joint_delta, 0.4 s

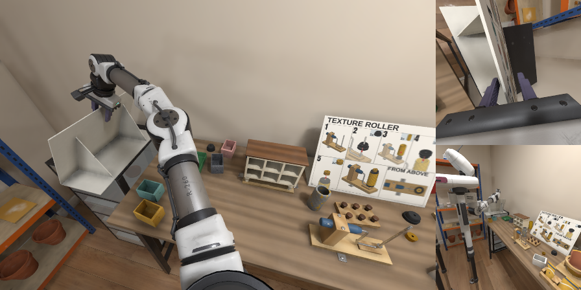R joints -23 105 -94 36 115 -73 64, 764 568 263, 4 50 -87, 7 86 50, 40. Torso joints 656. Base. Camera 253 14 616, 75 12 -65, 16 -99 0

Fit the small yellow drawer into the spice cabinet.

R533526520536502478514500 B500500500
